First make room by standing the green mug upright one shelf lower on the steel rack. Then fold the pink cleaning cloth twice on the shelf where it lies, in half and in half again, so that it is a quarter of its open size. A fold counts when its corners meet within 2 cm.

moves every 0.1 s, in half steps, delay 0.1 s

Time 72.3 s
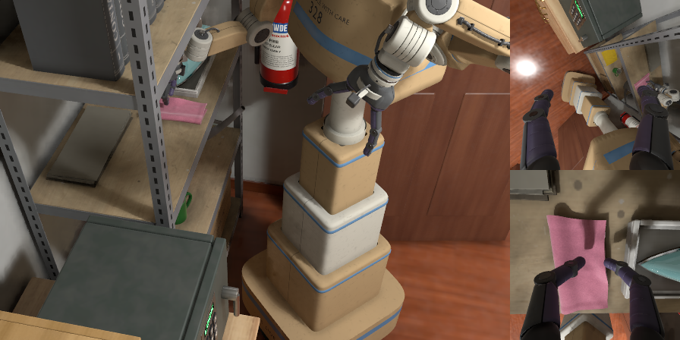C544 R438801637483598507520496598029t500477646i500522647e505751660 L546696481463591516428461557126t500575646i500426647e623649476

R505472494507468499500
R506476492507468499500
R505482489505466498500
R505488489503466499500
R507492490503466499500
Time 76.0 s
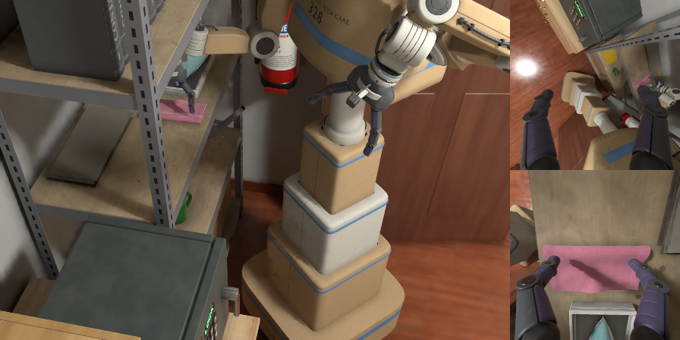C544 R441800623495598483402499519109t500437646i500562647e510752643 L546696481463591516428461557126t500575646i500426647e623649476

R502512501
R502510501500498500500
R501506503
R501504503
R500500500
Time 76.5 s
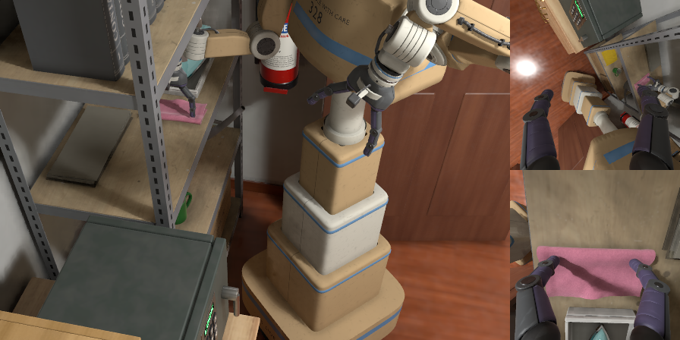C544 R441804623495599484401498517109t500437646i500562647e511752643 L546696481463591516428461557126t500575646i500426647e623649476

R501498498
R499498497499502502500
R500498496
R501498494500502500500
R499498493500504500500
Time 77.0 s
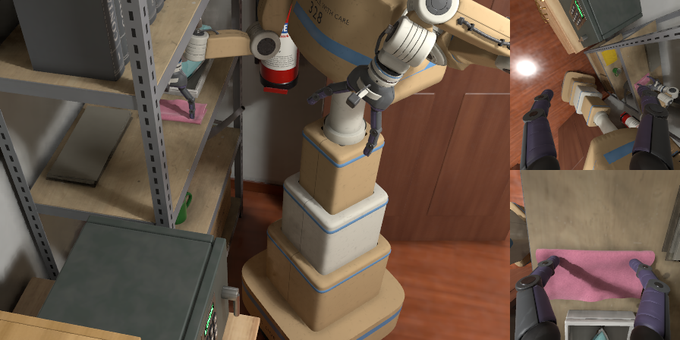C544 R441804621494598484402497517109t500437646i500562647e511752642 L546696481463591516428461557126t500575646i500426647e623649476

R498498495
R500498496500502500500
R500498496
R499498497498502499500
hold
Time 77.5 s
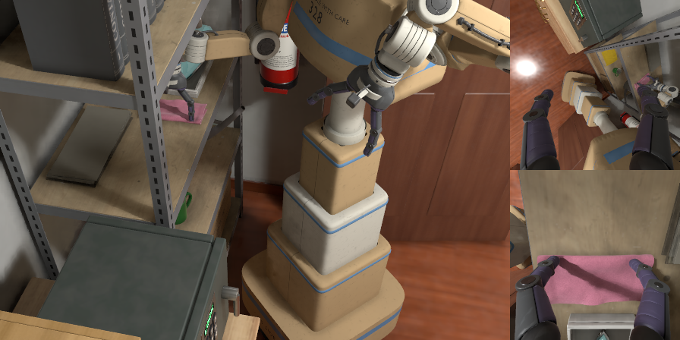C544 R441804619494599484402497520109t500437646i500562647e510752642 L546696481463591516428461557126t500575646i500426647e623649476

hold
hold
R502494505
R502490505
R502488510501500498500
R503488512499498497500
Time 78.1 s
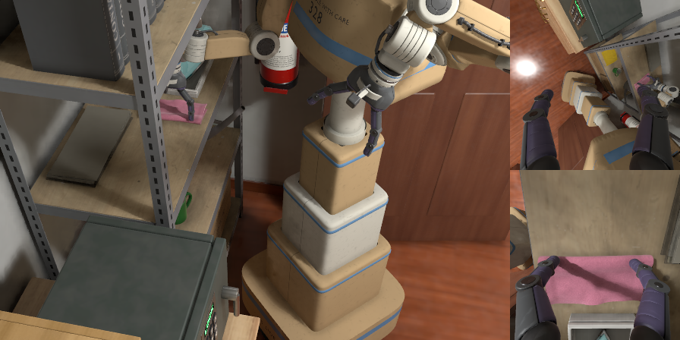C544 R441803619494598484402498520109t500437646i500562647e510752642 L546696481463591516428461557126t500575646i500426647e623649476

R503492517
R505496518501496498500
R504498520501496498500
R504500520
R504506515500498500500
